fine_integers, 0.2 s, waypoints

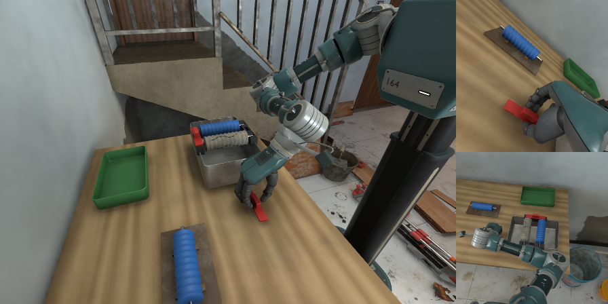R 476 31 27, 3 1 -100, 100 1 3, 25, tips 15 27 124, 24 67 126, 6 67 125, -10 40 65, -21 39 59. Camera 646 364 432, -23 -79 -57, -96 29 -1
47607,3058,2738,22006,22238,380,2482,1470,2706,12423,2383,6660,12573,618,6714,12536,-1002,3990,6478,-2103,3873,5878

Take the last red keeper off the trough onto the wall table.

47612,3071,4001,22007,22238,382,2497,1485,2690,12426,2379,6654,12575,616,6723,12533,-1004,3987,6608,-2146,3874,5924
